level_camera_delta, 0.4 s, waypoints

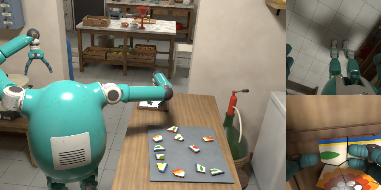R 132 963 1708, -1 100 2, -99 -1 15, 42, tips 0 -30 130, 12 29 131, -12 29 131. L -628 679 1578, 0 100 0, 95 0 32, 126, tips 0 75 145, 12 -74 147, -12 -74 147. Base. Camera 993, 2 46 89, 100 -4 0

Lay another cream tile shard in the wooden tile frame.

R518474455499526500499t500500500i500499500m500499500 L500500500500500500500 B500500500
